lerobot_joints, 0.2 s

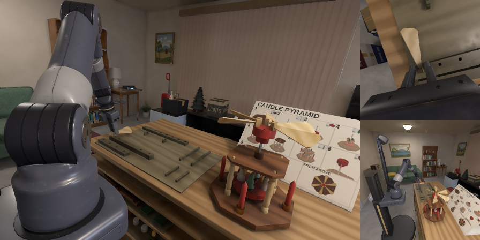R joints -51 54 75 -17 43 62, 447 402 934, 26 0 -97, 0 -100 1, 26. Torso joints 589. Base. Camera -52 -377 1287, 77 57 -30, 61 -79 7
{"j1.pos": -50.7, "j2.pos": 53.7, "j3.pos": 75.0, "j4.pos": -17.1, "j5.pos": 43.2, "j6.pos": 62.2, "grip.pos": 24, "t1.pos": 589.2, "forward.pos": 0.0, "left.pos": 0.0, "turn_left.pos": 0.0}

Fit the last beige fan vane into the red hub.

{"j1.pos": -50.7, "j2.pos": 53.5, "j3.pos": 75.4, "j4.pos": -17.4, "j5.pos": 42.6, "j6.pos": 62.6, "grip.pos": 8, "t1.pos": 589.2, "forward.pos": 0.1, "left.pos": 0.2, "turn_left.pos": 0.0}
